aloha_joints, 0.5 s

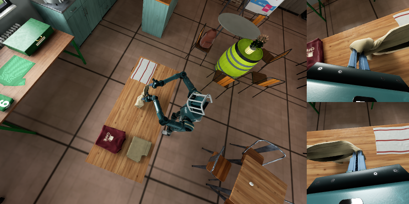R joints 109 32 -110 85 -108 59 -129, 654 -161 1172, 65 0 -76, 14 -98 11, 3. L joints 112 15 -115 77 77 -58 40, 657 65 1172, 65 0 -76, -38 -87 -33, 8. Torso joints 504. Base. Camera 519 678 2724, 0 -37 -93, -92 -37 15
[1.954, 0.270, -2.001, 1.348, 1.336, -1.015, 0.691, 0.07, 1.908, 0.550, -1.915, 1.481, -1.877, 1.027, -2.247, 0.03, 0.504, 0.000, 0.000, 0.000]

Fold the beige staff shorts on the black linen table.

[1.951, 0.312, -2.042, 1.526, 1.268, -1.022, 0.842, 0.04, 1.891, 0.613, -1.949, 1.655, -1.959, 1.045, -2.112, 0.02, 0.504, 0.000, 0.000, 0.000]
